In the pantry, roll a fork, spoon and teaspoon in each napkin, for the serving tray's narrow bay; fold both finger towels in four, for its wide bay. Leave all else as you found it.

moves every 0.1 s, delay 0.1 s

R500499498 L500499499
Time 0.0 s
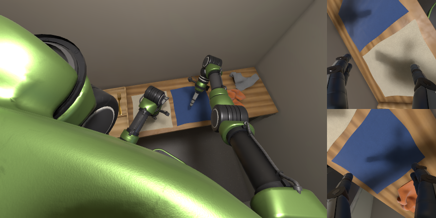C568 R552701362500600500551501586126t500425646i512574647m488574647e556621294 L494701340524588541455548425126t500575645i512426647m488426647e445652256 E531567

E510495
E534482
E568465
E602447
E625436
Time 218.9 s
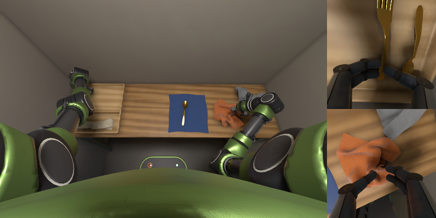C566 R619700334521597514594484472018t500481645i512517647m488517647e567657258 L367724380500600500400500506005t500512627i512490629m488489628e419629310 E500566

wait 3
L501498499
L501496499
L501494499
L501492499
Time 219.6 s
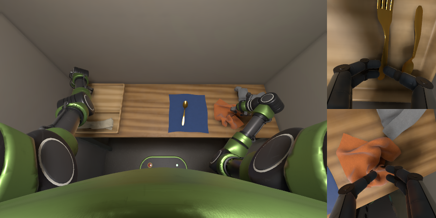C566 R619700334521597514594484472018t500481645i512517647m488517647e567657258 L367723381500600500400500506005t500512628i512491629m488490629e419629310 E500566

L501492499
hold
L501496499t500491495i500506497m500506498
hold
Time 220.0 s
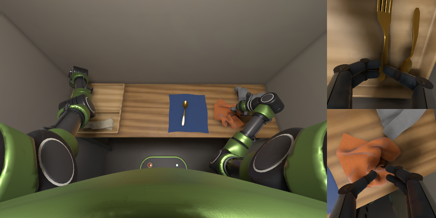C566 R619700334521597514594484472018t500481645i512517647m488517647e567657258 L367721381500600500400500506004t500512628i512491629m488490629e420631308 E500566

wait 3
Lt500493496i500504498m500504499
L501498498t500496498i500502500m500502500
Lt500498499i500500501m500501500
hold
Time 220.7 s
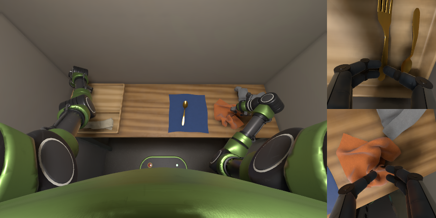C566 R619700334521597514594484472018t500481645i512517647m488517647e567657258 L367721381500600500400500506004t500512628i512491629m488490629e420631308 E500566

hold
Li500502499m500502500
hold
hold
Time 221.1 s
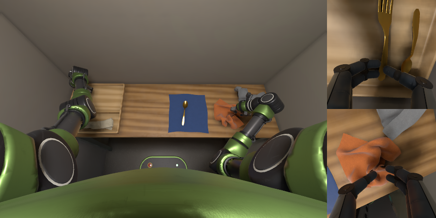C566 R619700334521597514594484472018t500481645i512517647m488517647e567657258 L368721380500600500400500506005t500512629i512490630m488490629e420631308 E500566

hold
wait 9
R500502499 L501500499
R500506499e501506501 L501505499e500505501
R500510499e501510501 L501509499e500509501
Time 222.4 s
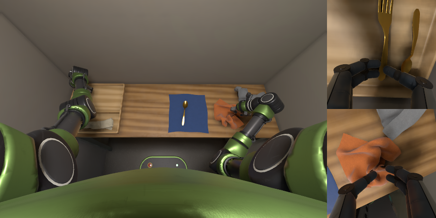C566 R619701334521597514594484472018t500481645i512517647m488517647e567657258 L368721380500600500400500506005t500512629i512490630m488490630e420631308 E500566

R500510499e501511501 L500509498e500511500
L500505499
hold
hold
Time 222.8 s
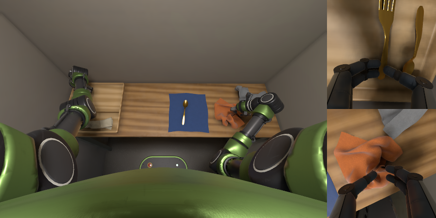C566 R619693330521597514595484472018t500481645i512517647m488517647e567649253 L367713376500600500400500506005t500512628i512490630m488489630e420624303 E500566

hold
L500499499
hold
R500499499
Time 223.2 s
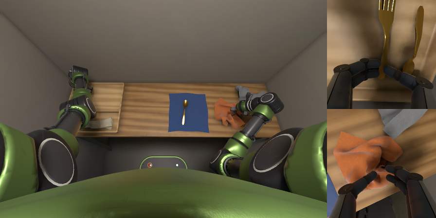C566 R619693330521597514595484472018t500481645i512517647m488517647e566649254 L367712376500600500400500505005t500512628i512490630m488490630e420623303 E500566

hold
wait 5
Lt500501500i500498500m500498500
Lt500507500i500492500m500493500
Lt500510501i500489500m500489501
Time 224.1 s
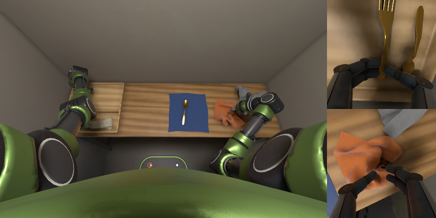C566 R619692330521597514595484472018t500481645i512517647m488517647e567649253 L367712376500600500400500506006t500512629i512490630m488489630e420624303 E500566

Lt500510501
hold
Lt500502500
hold
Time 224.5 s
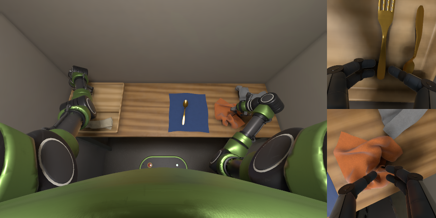C566 R619692329521597514595484472018t500481645i512517647m488517647e567649253 L367712376500600500400500506026t500522629i512480630m488479631e420624303 E500566

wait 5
L501500498500500501500
L501501498500500503500
L502501497500500505500
L502501497501499506500
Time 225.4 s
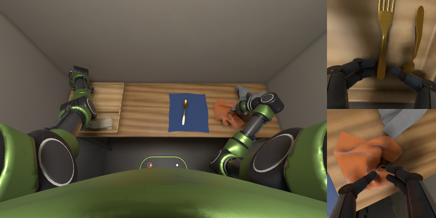C566 R619692330521597514595484472018t500481645i512517647m488517647e567649253 L367713376498600500400498506027t500523629i512479630m488479631e420624303 E500566

L502500496501499507500
L502500496500499507500
L502500496500499506500
L501500497500500505500
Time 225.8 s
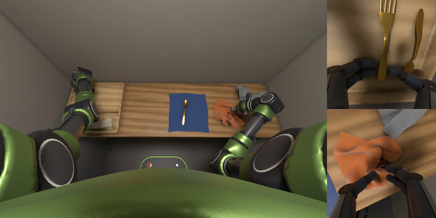C566 R619692329521597514595484472018t500481645i512517647m488517647e567649253 L367713375491600500401491505027t500523629i512479630m488479631e423626301 E500566

L501500497500500503500m500499500
hold
hold
Li500499501
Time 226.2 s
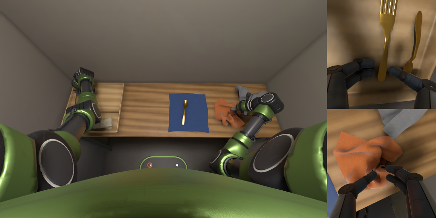C566 R619693330521597514595484472018t500481645i512517647m488517647e566649253 L367713375488599500401488504027t500523629i512479630m488479630e424627300 E500566

hold
L500500499i500500501
Lt500495500i500504501m500504501
hold
Lt500495500i500505500m500504500
Lt500495500i500505500m500505500
Lt500495500i500505500m500505500
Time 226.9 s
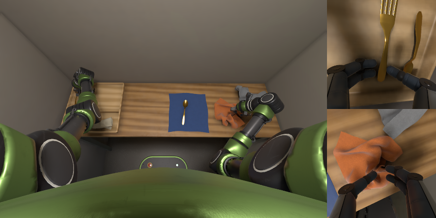C566 R619693330521597514595484472018t500481645i512517647m488517647e566649253 L367713375488599500401488505019t500518629i512483631m488482630e424627300 E500566

Lt500495500i500505500
Lt500501500i500505500m500499500
Lt500499500i500501500m500501500
Lt500497498i500501499m500502499
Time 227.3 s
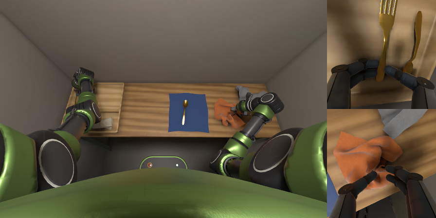C566 R619692330521597514595484472018t500481645i512517647m488517647e567649253 L367713375488599500401488505012t500515630i512487631m488485631e424627300 E500566

Lt500493497i500502499m500504499
Lt500492496i500503498m500505498
Lt500494496
Lt500494497i500504498m500505498
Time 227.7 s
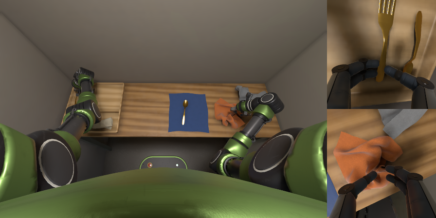C566 R619692330521597514595484472018t500481645i512517647m488517647e567649253 L367713375488599500401488505010t500514629i512488631m488485630e424627300 E500566

Lt500496498
Lt500499501i500501500m500502500
hold
Lm500501500
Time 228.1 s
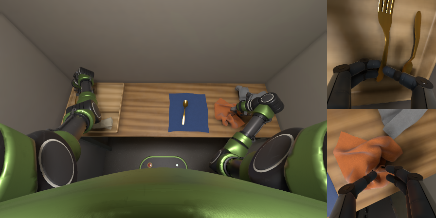C566 R619693330521597514595484472018t500481645i512517647m488517647e566649253 L367713375488599500401488505006t500511627i512490629m488487629e424627300 E500566

Lt500499500
hold
hold
L499502498
L498502498
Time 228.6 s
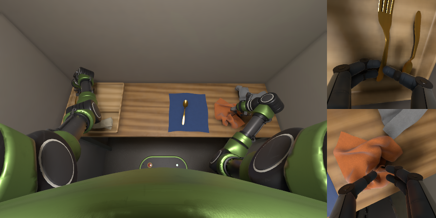C566 R619693330521597514595484472018t500481645i512517647m488517647e566649253 L367712375488599500401488505006t500511628i512490630m488487630e424627300 E500566

L497502498
L496502498
L496501498
L496501498
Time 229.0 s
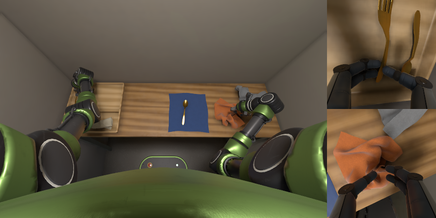C566 R619693330521597514595484472018t500481645i512517647m488517647e566649253 L366713375488599500401488505005t500510627i512490630m488486630e423627301 E500566

Lm500503500
hold
Lt500499500i500501500m500502500
L500499499t500498499i500502499
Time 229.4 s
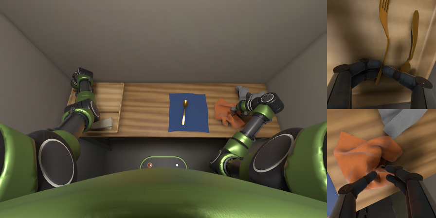C566 R619692330521597514595484472018t500481645i512517647m488517647e567649253 L366713375488599500401488505004t500510628i512490630m488489629e423626301 E500566

Lt500497499m500502499
Lt500497499i500502499m500503499
Lt500497499i500502499
Lt500496499i500503500m500504499
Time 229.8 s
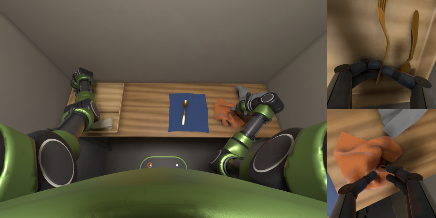C566 R619692330521597514595484472018t500481645i512517647m488517647e567649253 L366713375488599500401488505001t500509627i512492629m488489629e423626301 E500566

Lt500496498i500503499m500504499
Lt500495498i500503499m500505499
Lt500495497i500504498m500505498
Lt500494497m500506498
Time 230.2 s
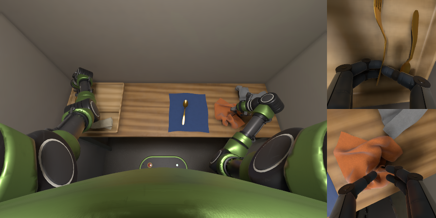C566 R619692330521597514595484472018t500481645i512517647m488517647e567649253 L366713375488599500401488505000t500508627i512493629m488491629e423626301 E500566

Li500505498
Lt500493496i500506497
Lm500506497
Lt500492495i500507497m500507497
R500499499 L500498499
R500494499e501494501 L500493499e499493502
R500486499e501486501 L500485499e499485502
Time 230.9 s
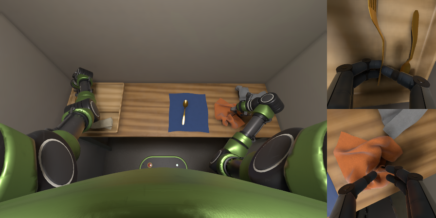C566 R619692330521597514595484472018t500481645i512517647m488517647e567649253 L366713375488599500401488505000t500507627i512494629m488492630e423626301 E500566

R500477499e501478502 L500476499e499477502
R500473499e501473502 L500472498e500472502
R500474499e501473501 L501474498e499471502
R501482499e501480501 L501481498e499478503
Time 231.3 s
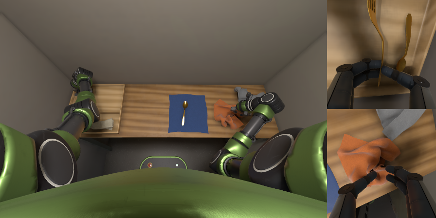C566 R619699334521597514595484472018t500481645i512517647m488517647e567656258 L366720380488599500401488505000t500507627i512494630m488492630e423633305 E500566

hold
hold
hold
R500499499 L500498499
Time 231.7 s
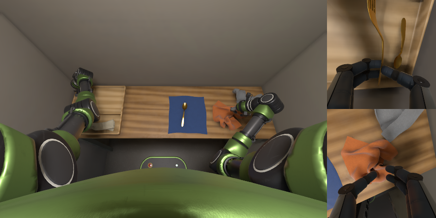C566 R616698333521597514595484472018t500481645i512517647m488517647e565654256 L363718377488599500401488504000t500507627i512494630m488492630e420631304 E500566

Li500507495m500506497
hold
L502496498500499500500
L506490496502497498500
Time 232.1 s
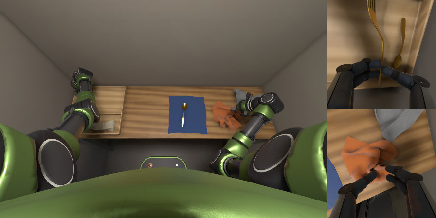C566 R616698333521597514595484472018t500481645i512517647m488517647e564654256 L363718377488599500401488504000t500507627i512494629m488492630e421631303 E500566

L514482494504494496500
L525476489507489494500
L536474485509485493500
L545479481510481493500
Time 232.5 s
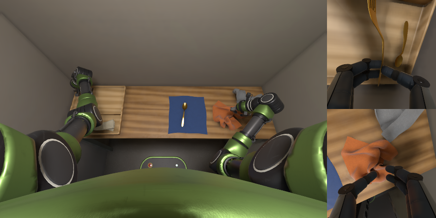C566 R616698333521597514595484472018t500481645i512517647m488517647e565654256 L366714376491600503400491498000t500507627i512494629m488492630e423636298 E500566

L551486480510479493500
L552491480509478493500
L552493481509478492500
L552493481509477492500
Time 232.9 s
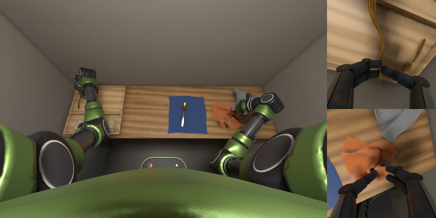C566 R616698333521597514595484472018t500481645i512517647m488517647e564654256 L381709371496599513403499477000t500507627i512494629m488492630e431644287 E500566

L553493480509477492500
L553492480509477493500
L552493480509478493500
L550495481509478492500
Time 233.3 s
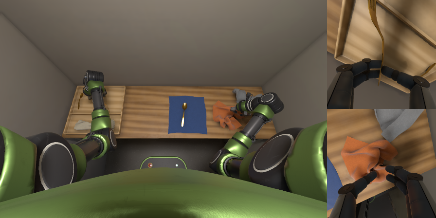C566 R616698333521597514595484472018t500481645i512517647m488517647e564654256 L397707365499597523412510454000t500507627i512494629m488492630e437649277 E500566

L547498482509478491500
L545500483509478490500
L544502484509478489500
L543502484509479489500
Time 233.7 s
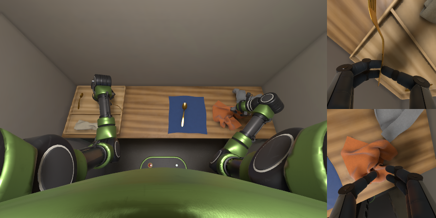C566 R616698333521597514595484472018t500481645i512517647m488517647e564654257 L412705360501595533426522436000t500507627i512494629m488492630e442652268 E500566

L543502484509479489500
L543502484508479490500
L544503483508479490500
L544503484508479489500
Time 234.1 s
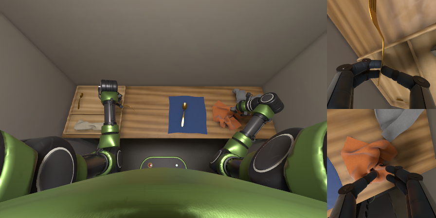C566 R616698333521597514595484472018t500481645i512517647m488517647e564654257 L426706356502591542446536424000t500507627i512494629m488492630e444654260 E500566

L545503484509478489500
L545503484508478489500
L545504484506478489500
L546504484502478489500
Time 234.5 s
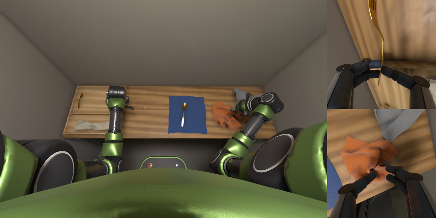C566 R616698333521597514595484472018t500481645i512517647m488517647e564654257 L440707352500586551469548418000t500507627i512494629m488492630e446654251 E500566

L547504485499478488500
L548505485496478488500
L549505486495479488500
L549505486494479488500
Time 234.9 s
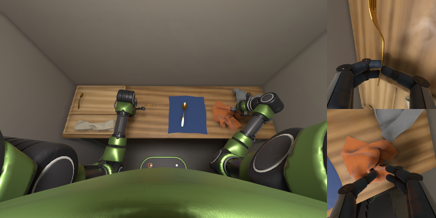C566 R616698333521597514595484472018t500481645i512517647m488517647e564654257 L455709347498586552496551414000t500507627i512494629m488492630e446654248 E500566

L549505486494479487500
L549504486494478487500
L550504486495478487500
L550503486495478488500
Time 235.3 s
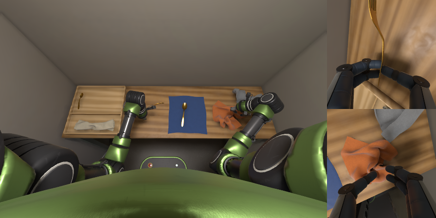C566 R616698333521597514595484472018t500481645i512517647m488517647e564654257 L471710343497589546522545414000t500507627i512494629m488492630e446654249 E500566

L551504487495478488500
L550504488494478489500
L550505489493478489500t500493496i500508495
L550507489491478491500
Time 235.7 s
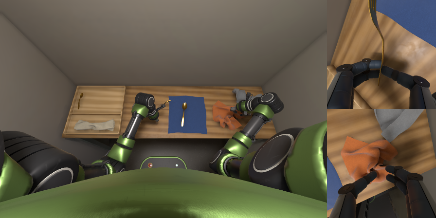C566 R616698333521597514595484472018t500481645i512517647m488517647e564654257 L487712339498592540547536420000t500507627i512494629m488492630e447654250 E500566

L549508489490478492500
L550508489489478493500
L550508489489479493500
L550507490489479493500
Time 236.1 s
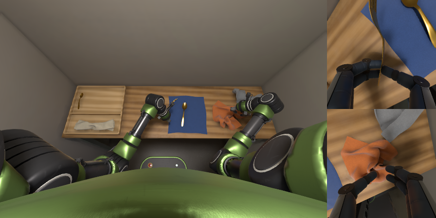C566 R616698333521597514595484472018t500481645i512517647m488517647e564654257 L502715335497595530568524431000t500507627i512494629m488492630e450654255 E500566

L550507490489478493500
L551506490489478493500
L551507491489478494500
L552509490488479495500
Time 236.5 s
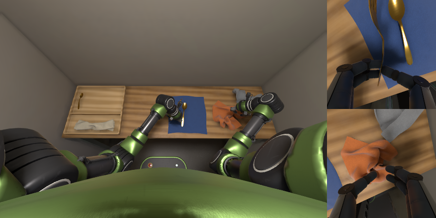C566 R616698333521597514595484472018t500481645i512517647m488517647e564654257 L518717332498598517584511447000t500507627i512494629m488492630e455653261 E500566

L551510491488480496500
L545510492490483497500
L535508494492487498500
L521504496
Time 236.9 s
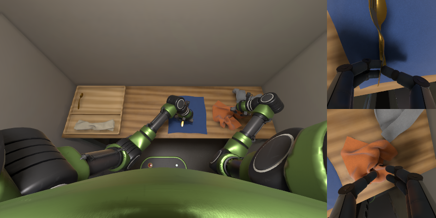C566 R616698333521597514595484472018t500481645i512517647m488517647e564654257 L535720329499600504594502466000t500507627i512494629m488492630e463651268 E500566

hold
hold
hold
hold
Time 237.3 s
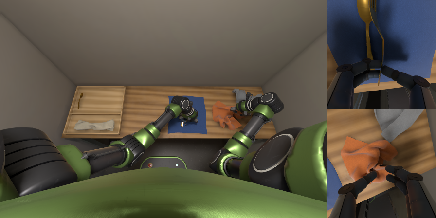C566 R616698333521597514595484472018t500481645i512517647m488517647e564654256 L540722328500600500596500472000t500507627i512494629m488492630e466649270 E500566

hold
hold
L499500499
L498500499
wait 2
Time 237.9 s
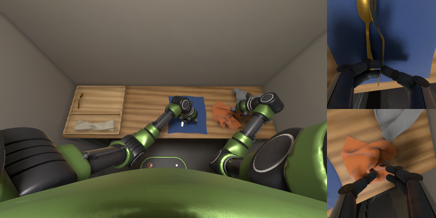C566 R616698333521597514595484472018t500481645i512517647m488517647e564654257 L540722328500600500596500472000t500507627i512494629m488492630e466649270 E500566

hold
hold
L499501500
L499503500
L499505500
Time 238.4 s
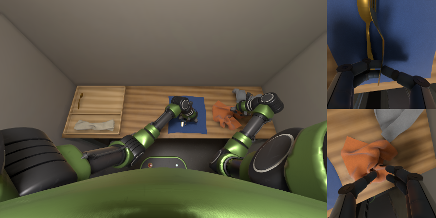C566 R616698333521597514595484472018t500481645i512517647m488517647e564654257 L540722328500600500596500472000t500507627i512494629m488492630e466649270 E500566

L498506500
L498507500500501500500
L498507500
L499507500
